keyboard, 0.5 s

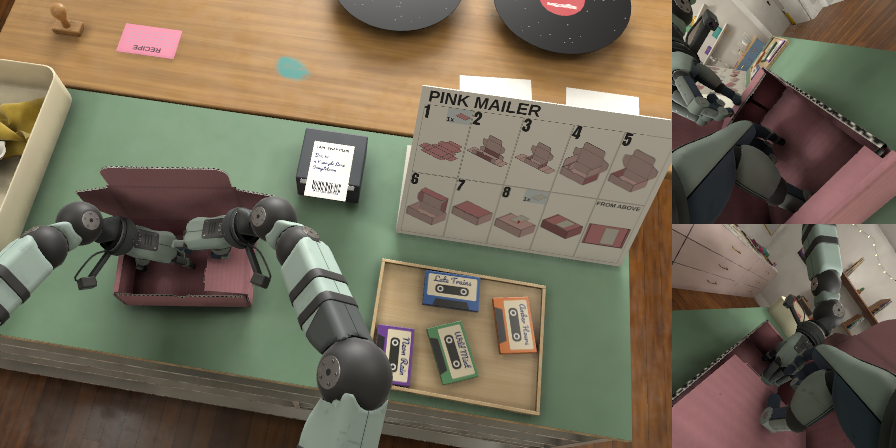R -226 1017 368, -24 97 2, -97 -24 7, 18, tips 14 18 91, 14 61 92, 6 37 63, -8 33 56. L -299 1087 370, 2 100 1, -100 2 -1, 54, tips 18 8 103, 13 -80 106, 5 -37 62, -8 -33 56. Base. Camera 1100, 1 92 38, 100 -1 0

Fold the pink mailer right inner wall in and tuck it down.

R> d38 r54 w3 j5 L> x15
